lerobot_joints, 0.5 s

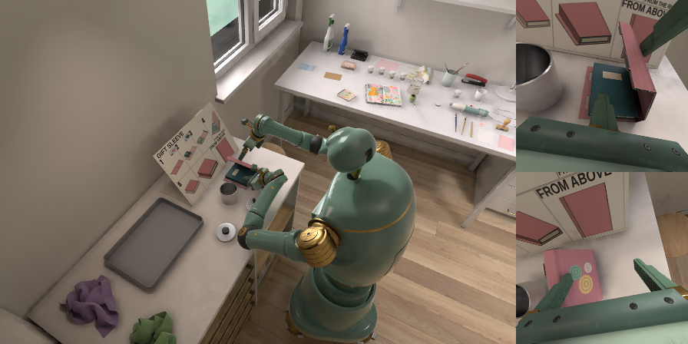R joints 73 13 -39 84 82 -126 -103, 655 -109 108, 38 12 -92, 15 -99 -7, 110. L joints 66 9 -76 100 36 -112 -66, 587 -12 35, 82 3 -57, 4 -100 1, 0. Torso joints 221. Base. Camera -30 720 1187, 39 -53 -76, -80 -59 0
{"right_j1.pos": 72.5, "right_j2.pos": 13.0, "right_j3.pos": -39.1, "right_j4.pos": 83.7, "right_j5.pos": 82.1, "right_j6.pos": -125.9, "right_j7.pos": -103.4, "right_grip.pos": 100, "left_j1.pos": 66.1, "left_j2.pos": 9.1, "left_j3.pos": -76.4, "left_j4.pos": 99.5, "left_j5.pos": 35.6, "left_j6.pos": -111.6, "left_j7.pos": -65.6, "left_grip.pos": 0, "t1.pos": 221.2, "forward.pos": 0.0, "left.pos": 0.0, "turn_left.pos": 0.0}

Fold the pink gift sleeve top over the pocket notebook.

{"right_j1.pos": 75.2, "right_j2.pos": 6.2, "right_j3.pos": -40.8, "right_j4.pos": 77.5, "right_j5.pos": 82.5, "right_j6.pos": -128.4, "right_j7.pos": -99.5, "right_grip.pos": 100, "left_j1.pos": 65.9, "left_j2.pos": 9.1, "left_j3.pos": -76.8, "left_j4.pos": 97.7, "left_j5.pos": 36.7, "left_j6.pos": -109.8, "left_j7.pos": -66.4, "left_grip.pos": 0, "t1.pos": 219.8, "forward.pos": 0.0, "left.pos": 0.0, "turn_left.pos": 0.0}
